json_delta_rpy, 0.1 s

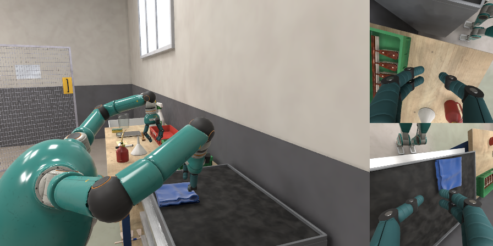R 456 -270 1107, 1 52 -86, 17 84 51, 29, tips 0 -24 145, 12 23 147, -12 22 147. L 461 382 1097, 8 1 -100, -98 -19 -8, 28, tips 0 23 145, 12 -22 146, -12 -22 147. Camera 203 -1064 1469, 28 94 -19, 96 -29 -2

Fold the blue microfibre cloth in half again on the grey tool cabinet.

{"done": true}
